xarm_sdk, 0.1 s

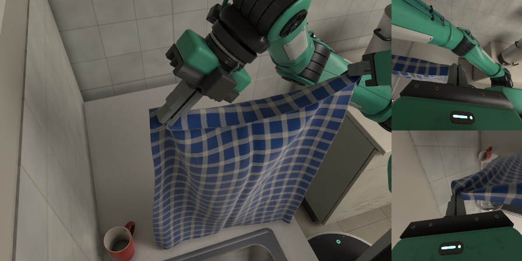R 771 -149 636, 66 0 -75, -75 -1 -66, 3. L 432 -153 640, 0 -75 -66, -100 0 0, 3. Camera 835 175 973, -21 -63 -75, -95 31 1
right.set_servo_cartesian([771.3, -148.6, 635.6, -138.5, -0.6, -89.7])
right.set_gripper_position(19)
left.set_servo_cartesian([432.1, -153.5, 640.2, -179.8, -48.6, -90.0])
left.set_gripper_position(22)

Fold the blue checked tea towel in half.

right.set_servo_cartesian([769.6, -141.6, 656.9, -136.5, -1.0, -89.8])
right.set_gripper_position(7)
left.set_servo_cartesian([431.3, -145.8, 661.3, -179.6, -48.7, -90.0])
left.set_gripper_position(43)
